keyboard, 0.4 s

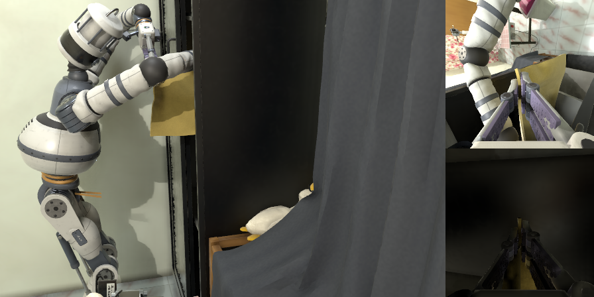R 151 213 1754, 92 5 38, 38 1 -93, 3. L -247 213 1664, 24 69 -69, -17 72 67, 3. Camera 1406, 0 31 95, 100 1 0

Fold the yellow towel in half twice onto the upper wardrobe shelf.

R> a5 r7 w22 i1 q3 l3 x3 L> a5 r9 w20 e1 j1 x3
